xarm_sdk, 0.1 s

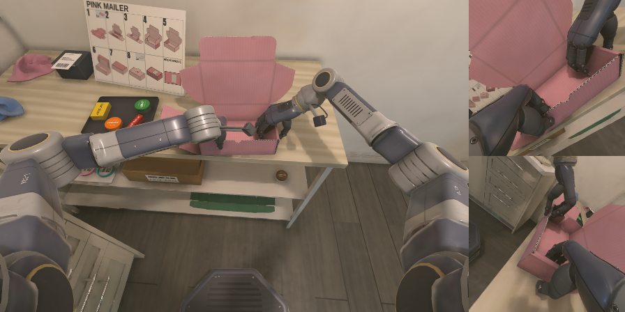R 578 -130 32, 1 4 -100, 5 100 4, 47, tips 15 21 125, 21 82 125, 4 83 125, -13 81 121, -28 75 109. L 525 45 58, 0 0 -100, -100 7 0, 0, tips 16 -36 124, 21 -48 125, 4 -48 125, -12 -47 121, -27 -49 109. Base. Head 0 55. Camera 104 0 596, 57 0 -82, 0 -100 0
right.set_servo_cartesian([578.4, -129.7, 32.4, 177.9, 0.2, 177.0])
right.set_gripper_position(413)
right.move_thumb(15.0, 20.8, 124.6)
right.move_index(21.1, 82.0, 125.3)
right.move_middle(3.7, 82.8, 125.0)
right.move_ring(-12.7, 81.2, 121.5)
right.move_little(-27.7, 74.7, 109.3)
left.set_servo_cartesian([524.5, 44.7, 57.8, -179.8, -0.2, -94.0])
left.set_gripper_position(0)
left.move_thumb(15.7, -36.4, 124.3)
left.move_index(21.3, -48.4, 125.0)
left.move_middle(3.5, -47.7, 125.0)
left.move_ring(-12.3, -46.8, 121.0)
left.move_little(-27.2, -48.5, 109.2)
base.move(0.0, 0.0, 0.0)
head.move(0.1, 55.3)

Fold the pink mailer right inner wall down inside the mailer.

right.set_servo_cartesian([579.4, -133.9, 29.7, 178.0, 0.1, 176.8])
right.set_gripper_position(381)
right.move_thumb(15.0, 24.7, 124.6)
right.move_index(21.0, 81.9, 125.3)
right.move_middle(3.7, 82.5, 125.0)
right.move_ring(-12.7, 80.7, 121.5)
right.move_little(-26.9, 75.4, 109.3)
left.set_servo_cartesian([525.7, 45.3, 53.1, -179.9, 0.0, -93.9])
left.move_thumb(18.8, -70.5, 108.2)
left.move_index(18.6, -29.7, 116.0)
left.move_middle(5.4, -40.0, 120.6)
left.move_ring(-11.5, -44.0, 119.6)
left.move_little(-27.1, -48.5, 109.2)
base.move(-0.1, 0.1, 0.0)
